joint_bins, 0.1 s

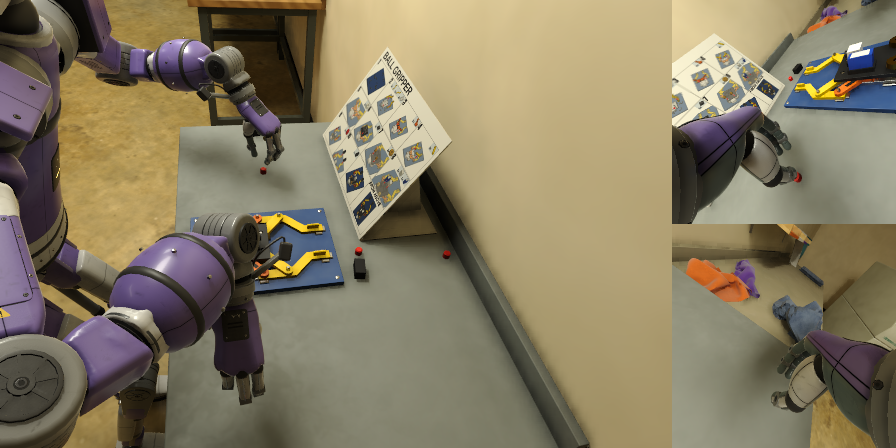R joints 72 72 -74 130 48 -113 144, 341 -360 929, 0 0 -100, 2 -100 0, 28, tips 15 25 124, 24 68 125, 6 69 125, -10 40 66. L joints 23 50 -10 123 -122 68 172, 409 219 907, 0 -1 -100, -77 64 -1, 27, tips 15 -26 125, 23 -68 126, 6 -68 125, -10 -40 66. Torso joints 475. Base. Camera 343 -684 1575, 21 68 -70, 97 -20 10

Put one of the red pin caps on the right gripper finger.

128 128 128 128 128 128 128 75 128 128 128 128 128 128 128 128 128 128 128 128 124 118 135 127 118 132 128 71 128 128 128 128 128 128 128 128 128 128 128 128 128 128 128 128
